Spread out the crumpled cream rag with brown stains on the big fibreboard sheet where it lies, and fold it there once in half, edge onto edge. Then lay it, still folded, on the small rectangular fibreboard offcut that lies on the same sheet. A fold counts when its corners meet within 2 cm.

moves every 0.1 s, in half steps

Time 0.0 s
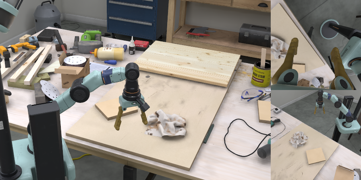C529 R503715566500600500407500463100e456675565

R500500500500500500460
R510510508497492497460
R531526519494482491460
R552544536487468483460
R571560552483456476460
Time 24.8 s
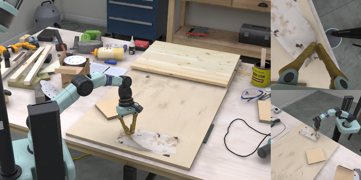C529 R502751604513595473411500454002e454684591

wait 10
R484506507502504500500
R470510516504508501500
R463516519504508501500
R466520517503508503500
R477528513503508503500
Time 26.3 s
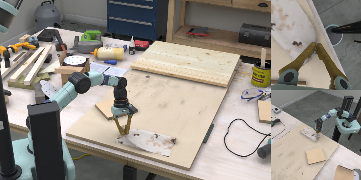C529 R495754608511596475409500459002e451682592

R486536507503506503500
R495538503
R500532500504502501500
R502520498
hold
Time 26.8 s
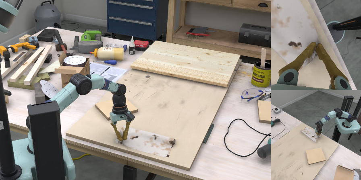C529 R494762609509597477407500463002e453684593

R500500500
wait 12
R500500500500500500528
hold
hold
hold
hold
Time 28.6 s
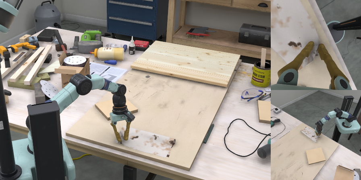C529 R494762609509597477407500463026e453684593

hold
hold
hold
R485492493
R474482486498496500500
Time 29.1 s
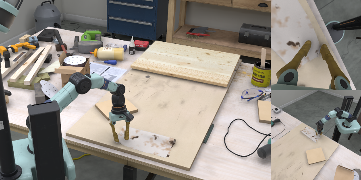C529 R492761608509597477407500462030e452683592

R485462485495486495503
R506448483490476490500
R538456475481468475500
R566470469473462462500
R574474479474456458500
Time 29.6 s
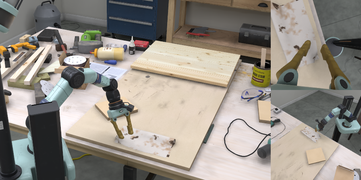C529 R500751601537588469422511438033e446675590

R570474497478448461500
R558476514481444465500
R545480530484440470500
R527486545486436479500
R509496555487434485500
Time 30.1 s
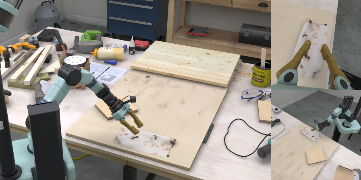C529 R512746608570570487469513406033e443672589

R488506559488434491500
R471516559488434499500
R454526554486436507500
R445532546485440511500
R448528534487450512500
